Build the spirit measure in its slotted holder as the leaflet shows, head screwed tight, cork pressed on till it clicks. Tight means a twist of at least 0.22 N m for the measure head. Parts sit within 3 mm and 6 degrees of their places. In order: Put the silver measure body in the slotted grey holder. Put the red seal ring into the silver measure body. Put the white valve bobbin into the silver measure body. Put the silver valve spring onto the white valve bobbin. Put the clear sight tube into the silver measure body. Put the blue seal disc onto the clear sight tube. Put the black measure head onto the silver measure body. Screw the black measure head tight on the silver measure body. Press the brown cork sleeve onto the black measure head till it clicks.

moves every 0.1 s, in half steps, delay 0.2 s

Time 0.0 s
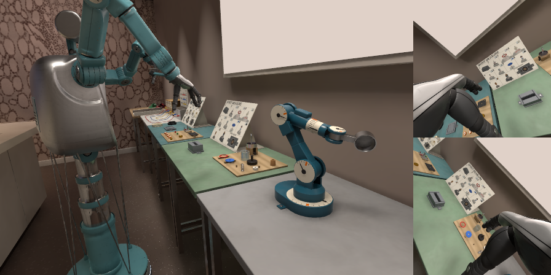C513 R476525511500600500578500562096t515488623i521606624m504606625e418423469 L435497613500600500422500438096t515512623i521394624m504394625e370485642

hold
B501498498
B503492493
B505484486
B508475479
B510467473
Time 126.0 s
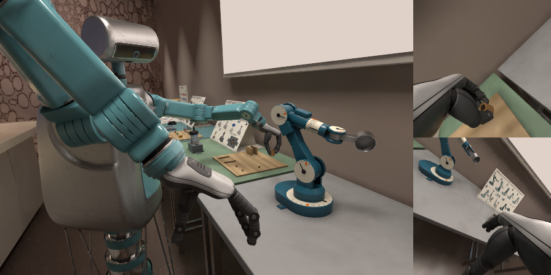C513 R498560336500600500600500498096t515488623i521606624m504606625e427459340 L570583516500600500405500468015t516470624i522441626m504440625e488540553

hold
L498498500i499508497
L486488511
L472474527t501488497
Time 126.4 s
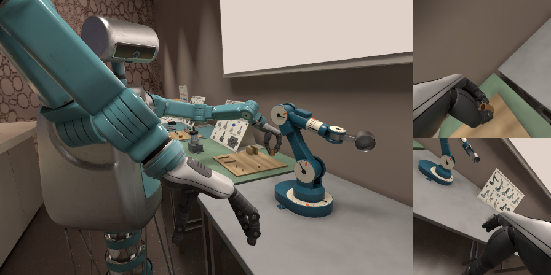C513 R498560336500600500600500498096t515488623i521606624m504606625e427459340 L570583516500600500405500468014t516470624i521441626m504440625e488540553

L455458544m501504498e462472548
L443446555
L438438560
L435440563
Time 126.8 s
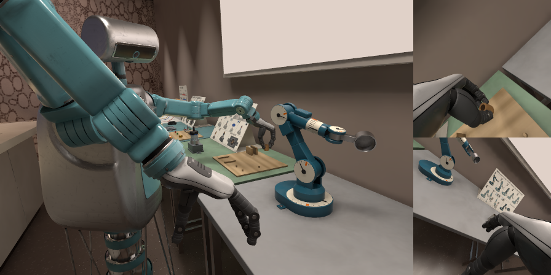C513 R498560336500600500600500498096t515488623i521606624m504606625e427459340 L563577523501600501405501468014t516470624i521441626m504440625e483537559

L433442565
L430444568
L428450568
L428458568
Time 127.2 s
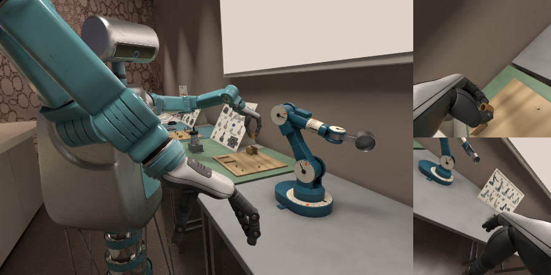C513 R498560336500600500600500498096t515488623i521606624m504606625e427459340 L551566534501600501405501468014t516470624i521441626m504440625e470530571

L426466571
L424470571
L420476572
L421482574
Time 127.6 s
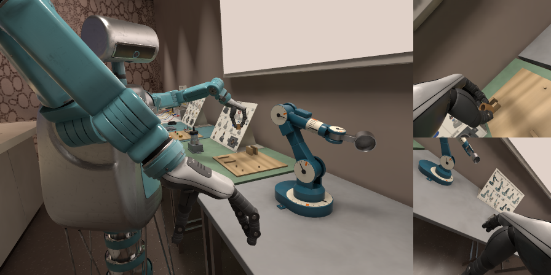C513 R498560336500600500600500498096t515488623i521606624m504606625e427459340 L534556551501600501405501468014t516470624i521441626m505440625e451522579

L421490574e388458498
L423496576499500502500e395468490
L421500576
L419502577
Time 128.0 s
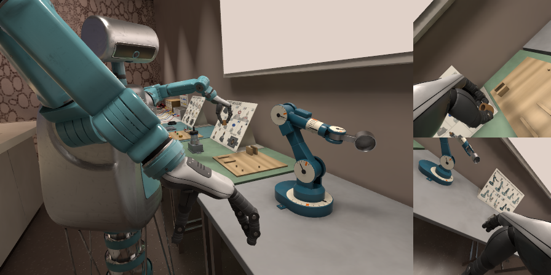C513 R498560336500600500600500498096t515488623i521606624m504606625e427459340 L518553566500600501405500468014t516470624i521441625m505440625e428513582

L417502575
L419500577
L421500576
L421500576e437504470
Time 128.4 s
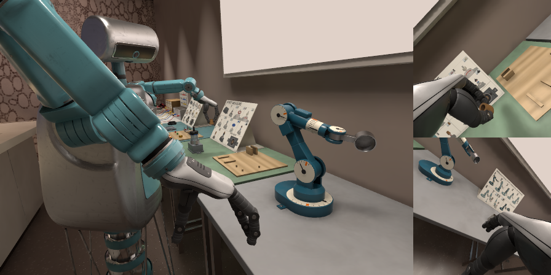C513 R498560336500600500600500498096t515488623i521606624m504606625e427459340 L503553580500600500405500468014t516470624i521441625m504440625e408507577

L423500574e447512474
L426502569
L438510558
L453518544
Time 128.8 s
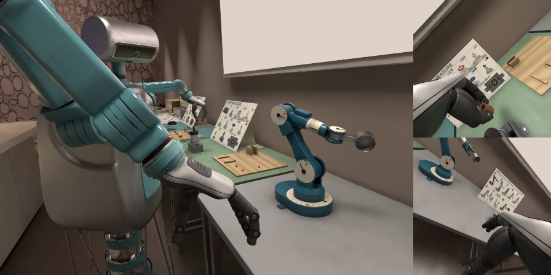C513 R498560336500600500600500498096t515488623i521606624m504606625e427459340 L485553597500600500405500468014t516470624i521441625m504440625e394507570

L473524527
L490526511
L499518502
L500506500
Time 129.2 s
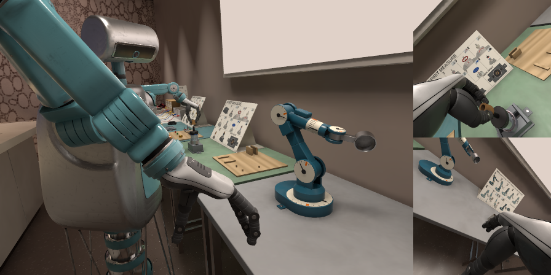C513 R498560336500600500600500498096t515488623i521606624m504606625e427459340 L477557605500600500405500468014t516470624i521441625m504440625e389509568

hold
hold
L500504500
L500508500
L500510502
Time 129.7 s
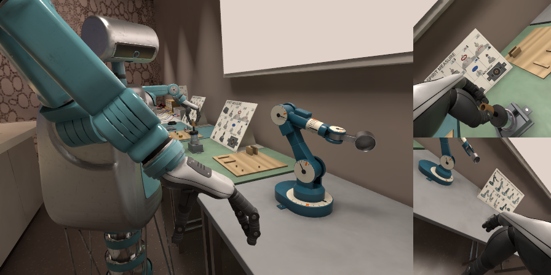C513 R498560336500600500600500498096t515488623i521606624m504606625e427459340 L477559605500600500405500468014t516470624i521441625m504440625e389509568

L500510500
L500512500
L500512500
L500512500
